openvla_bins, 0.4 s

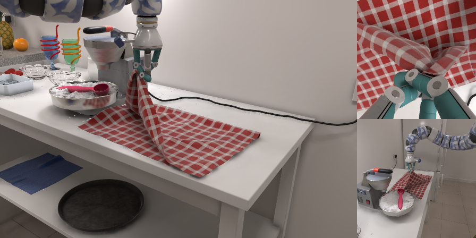R -91 -119 988, -2 93 36, -10 -36 93, 25, tips 0 16 137, -3 -21 135, 24 5 130. Camera 406, 3 -93 -36

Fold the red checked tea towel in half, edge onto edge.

128 114 137 128 127 129 85 128 128 128 128 128 128 128 128 128
